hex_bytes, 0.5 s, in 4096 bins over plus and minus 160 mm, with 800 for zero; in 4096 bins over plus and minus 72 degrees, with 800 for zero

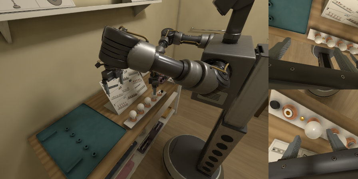R 120 598 793, -1 100 0, 1 0 -100, 66. L -143 399 586, 0 100 0, 58 0 82, 110. Base. Camera 722, -4 59 81, 100 7 0

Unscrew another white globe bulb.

7FB8008E48008008005FF800800800800800800000800800800
